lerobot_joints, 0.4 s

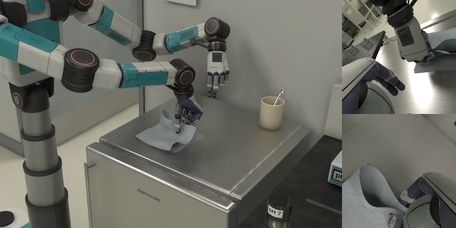R joints 71 -17 -89 48 77 -68 -22, 466 237 26, -3 -36 -93, 5 93 -36, 0, tips 15 38 124, 25 51 120, 7 53 125, -8 29 64, -17 31 56. L joints 21 47 7 90 76 -93 -52, 480 400 118, 0 -1 -100, -58 81 0, 40, tips 15 -20 123, 23 -75 123, 6 -75 123, -8 -31 79, -18 -32 71. Torso joints 461. Camera 1245 -867 758, -53 72 -45, 80 60 1
{"right_j1.pos": 71.3, "right_j2.pos": -16.9, "right_j3.pos": -88.8, "right_j4.pos": 48.4, "right_j5.pos": 76.6, "right_j6.pos": -67.9, "right_j7.pos": -21.9, "right_grip.pos": 0, "right_thumb_x.pos": 15.1, "right_thumb_y.pos": 37.9, "right_thumb_z.pos": 123.5, "right_index_x.pos": 24.9, "right_index_y.pos": 50.9, "right_index_z.pos": 120.0, "right_middle_x.pos": 7.1, "right_middle_y.pos": 52.6, "right_middle_z.pos": 125.1, "right_ring_x.pos": -7.8, "right_ring_y.pos": 29.0, "right_ring_z.pos": 64.0, "right_little_x.pos": -17.1, "right_little_y.pos": 31.2, "right_little_z.pos": 56.2, "left_j1.pos": 21.5, "left_j2.pos": 46.6, "left_j3.pos": 6.8, "left_j4.pos": 90.1, "left_j5.pos": 76.2, "left_j6.pos": -92.9, "left_j7.pos": -51.5, "left_grip.pos": 43, "left_thumb_x.pos": 15.2, "left_thumb_y.pos": -19.6, "left_thumb_z.pos": 122.5, "left_index_x.pos": 23.5, "left_index_y.pos": -74.6, "left_index_z.pos": 123.2, "left_middle_x.pos": 6.1, "left_middle_y.pos": -75.3, "left_middle_z.pos": 122.8, "left_ring_x.pos": -8.4, "left_ring_y.pos": -31.2, "left_ring_z.pos": 78.7, "left_little_x.pos": -18.4, "left_little_y.pos": -31.8, "left_little_z.pos": 70.8, "t1.pos": 460.6}

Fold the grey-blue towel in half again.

{"right_j1.pos": 71.1, "right_j2.pos": -18.6, "right_j3.pos": -89.0, "right_j4.pos": 45.8, "right_j5.pos": 76.4, "right_j6.pos": -67.7, "right_j7.pos": -22.8, "right_grip.pos": 0, "right_thumb_x.pos": 20.4, "right_thumb_y.pos": 75.0, "right_thumb_z.pos": 102.6, "right_index_x.pos": 19.1, "right_index_y.pos": 37.2, "right_index_z.pos": 113.4, "right_middle_x.pos": 3.9, "right_middle_y.pos": 30.3, "right_middle_z.pos": 111.9, "right_ring_x.pos": -8.0, "right_ring_y.pos": 29.3, "right_ring_z.pos": 62.9, "right_little_x.pos": -16.6, "right_little_y.pos": 31.2, "right_little_z.pos": 56.8, "left_j1.pos": 21.5, "left_j2.pos": 46.6, "left_j3.pos": 6.8, "left_j4.pos": 90.0, "left_j5.pos": 76.3, "left_j6.pos": -92.9, "left_j7.pos": -51.6, "left_grip.pos": 43, "left_thumb_x.pos": 15.6, "left_thumb_y.pos": -19.6, "left_thumb_z.pos": 122.2, "left_index_x.pos": 23.4, "left_index_y.pos": -74.0, "left_index_z.pos": 123.2, "left_middle_x.pos": 6.2, "left_middle_y.pos": -75.2, "left_middle_z.pos": 123.3, "left_ring_x.pos": -8.5, "left_ring_y.pos": -30.8, "left_ring_z.pos": 78.1, "left_little_x.pos": -17.5, "left_little_y.pos": -32.2, "left_little_z.pos": 70.6, "t1.pos": 460.5}
